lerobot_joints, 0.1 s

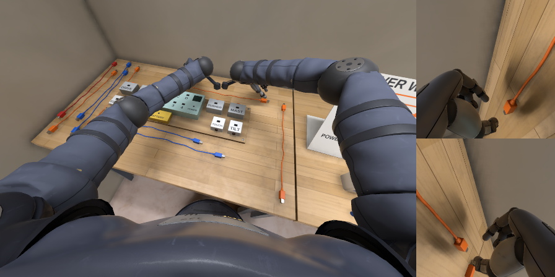R joints 90 10 -120 60 53 -86 60, 677 -220 817, -17 -68 -71, 97 -24 0, 17, tips 15 24 124, 15 70 126, 7 43 74, -10 40 66, -21 39 60. L joints 66 7 -67 52 5 -75 21, 750 168 817, 13 70 -71, -98 19 0, 17, tips 15 -25 124, 15 -70 125, 6 -44 74, -10 -40 66, -22 -40 59. Torso joints 602. Base. Camera 117 5 1297, 51 4 -86, 8 -100 0
{"right_j1.pos": 90.3, "right_j2.pos": 9.6, "right_j3.pos": -120.0, "right_j4.pos": 60.0, "right_j5.pos": 53.0, "right_j6.pos": -86.3, "right_j7.pos": 59.6, "right_grip.pos": 18, "right_thumb_x.pos": 14.9, "right_thumb_y.pos": 24.3, "right_thumb_z.pos": 124.4, "right_index_x.pos": 14.8, "right_index_y.pos": 69.8, "right_index_z.pos": 125.6, "right_middle_x.pos": 6.7, "right_middle_y.pos": 43.1, "right_middle_z.pos": 74.5, "right_ring_x.pos": -9.7, "right_ring_y.pos": 40.0, "right_ring_z.pos": 66.3, "right_little_x.pos": -21.5, "right_little_y.pos": 38.7, "right_little_z.pos": 59.6, "left_j1.pos": 66.3, "left_j2.pos": 7.3, "left_j3.pos": -67.2, "left_j4.pos": 52.0, "left_j5.pos": 5.3, "left_j6.pos": -75.5, "left_j7.pos": 21.0, "left_grip.pos": 18, "left_thumb_x.pos": 15.3, "left_thumb_y.pos": -24.6, "left_thumb_z.pos": 124.4, "left_index_x.pos": 15.3, "left_index_y.pos": -69.6, "left_index_z.pos": 125.4, "left_middle_x.pos": 6.1, "left_middle_y.pos": -43.6, "left_middle_z.pos": 74.3, "left_ring_x.pos": -10.2, "left_ring_y.pos": -40.1, "left_ring_z.pos": 66.1, "left_little_x.pos": -21.8, "left_little_y.pos": -39.5, "left_little_z.pos": 59.2, "t1.pos": 602.1, "forward.pos": 0.0, "left.pos": 0.0, "turn_left.pos": 0.0}

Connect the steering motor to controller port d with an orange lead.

{"right_j1.pos": 88.0, "right_j2.pos": 10.1, "right_j3.pos": -118.2, "right_j4.pos": 60.2, "right_j5.pos": 49.5, "right_j6.pos": -86.1, "right_j7.pos": 59.1, "right_grip.pos": 15, "right_thumb_x.pos": 14.9, "right_thumb_y.pos": 26.3, "right_thumb_z.pos": 124.4, "right_index_x.pos": 14.8, "right_index_y.pos": 66.8, "right_index_z.pos": 125.6, "right_middle_x.pos": 6.6, "right_middle_y.pos": 43.1, "right_middle_z.pos": 74.6, "right_ring_x.pos": -9.7, "right_ring_y.pos": 40.0, "right_ring_z.pos": 66.5, "right_little_x.pos": -21.3, "right_little_y.pos": 38.8, "right_little_z.pos": 59.6, "left_j1.pos": 65.5, "left_j2.pos": 6.8, "left_j3.pos": -67.6, "left_j4.pos": 50.4, "left_j5.pos": 4.8, "left_j6.pos": -74.0, "left_j7.pos": 21.8, "left_grip.pos": 16, "left_thumb_x.pos": 15.3, "left_thumb_y.pos": -26.7, "left_thumb_z.pos": 124.4, "left_index_x.pos": 14.8, "left_index_y.pos": -69.0, "left_index_z.pos": 125.8, "left_middle_x.pos": 6.0, "left_middle_y.pos": -43.7, "left_middle_z.pos": 74.4, "left_ring_x.pos": -10.3, "left_ring_y.pos": -40.1, "left_ring_z.pos": 65.6, "left_little_x.pos": -21.8, "left_little_y.pos": -39.7, "left_little_z.pos": 59.1, "t1.pos": 602.5, "forward.pos": 0.0, "left.pos": 0.0, "turn_left.pos": 0.0}
